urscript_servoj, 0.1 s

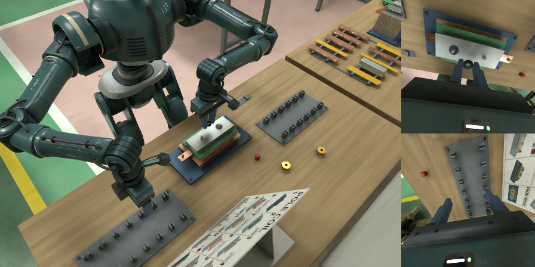R joints 81 56 -72 89 85 -100 -58, 498 -337 158, 0 0 -100, 100 0 0, 78. L joints 81 14 -79 99 83 -101 84, 404 -4 136, -1 1 -100, 0 -100 -1, 23. Torso joints 415. Base. Camera 863 -458 868, -46 43 -78, 67 75 1
servoj([1.4111, 0.9805, -1.2624, 1.5597, 1.4757, -1.7468, -1.0118]) # right
rq_move(75) # right
servoj([1.4058, 0.2489, -1.3747, 1.7311, 1.4436, -1.7566, 1.4597]) # left
rq_move(202) # left
set_torso([0.415])
set_base([0.000, 0.000, 0.0000])

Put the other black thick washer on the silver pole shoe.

servoj([1.4348, 0.9842, -1.2947, 1.5601, 1.4906, -1.7342, -1.0101]) # right
servoj([1.4088, 0.1384, -1.3943, 1.5995, 1.4149, -1.7275, 1.4375]) # left
rq_move(220) # left
